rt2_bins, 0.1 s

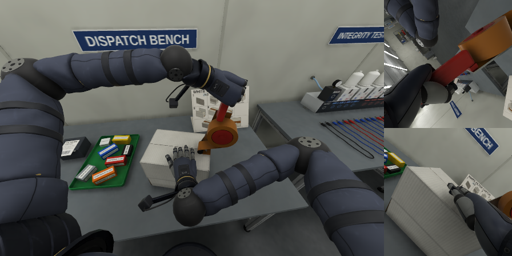R 365 137 951, 31 14 -94, 85 40 35, 21, tips 56 104 75, 25 139 101, 7 140 114, -18 142 100, -40 122 85. L 541 -6 1221, 89 -35 -31, 44 83 33, 0, tips 36 -62 103, 20 -35 73, 5 -34 71, -9 -30 67, -21 -29 64. Base. Head 16 42. Camera 131 23 1413, 72 21 -67, 28 -96 0

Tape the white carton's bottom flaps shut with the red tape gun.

0 119 133 128 128 129 135 184 128 128 128 128 128 128 128 130 126 128 128 128 128 128 128 128 128 128 128 128 128 255 128 128 128 128 128 128 128 128 128 128 128 128 128 128 128 128 128 128 128 128
